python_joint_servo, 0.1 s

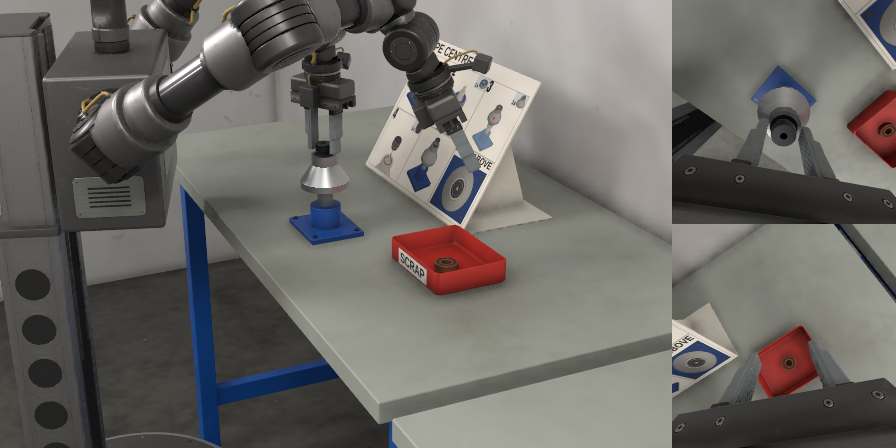R joints 131 33 -117 95 -71 10 -27, 627 -280 204, 44 -1 -90, -3 -100 0, 62. L joints 145 -12 -122 100 -35 46 -104, 412 -63 164, 0 0 -100, 72 -69 0, 40. Torso joints 620. Base. Camera 305 -1870 754, 6 92 -38, 100 -8 -2
right.servo_j([2.289, 0.568, -2.039, 1.663, -1.239, 0.182, -0.467])
right.gripper.move(0.062)
left.servo_j([2.539, -0.207, -2.122, 1.743, -0.609, 0.801, -1.822])
left.gripper.move(0.040)
torso.move(0.620)
base.move(0.000, 0.000, 0.000)

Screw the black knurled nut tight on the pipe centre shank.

left.servo_j([2.538, -0.207, -2.121, 1.743, -0.610, 0.800, -1.818])
left.gripper.move(0.052)
